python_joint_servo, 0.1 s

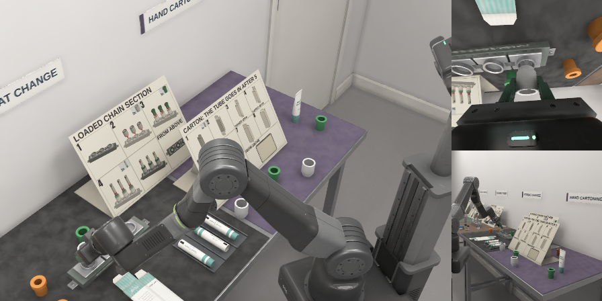R joints 17 53 80 -56 28 88, 673 -322 89, 31 -51 -80, 85 52 0, 43. Torso joints 501. Base. Camera 669 663 1307, -28 -69 -67, -93 37 2
arm.servo_j([0.303, 0.930, 1.404, -0.986, 0.495, 1.537])
arm.gripper.move(0.043)
torso.move(0.501)
base.move(0.000, 0.000, 0.000)

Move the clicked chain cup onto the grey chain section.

arm.servo_j([0.305, 0.940, 1.408, -1.007, 0.486, 1.559])
arm.gripper.move(0.033)
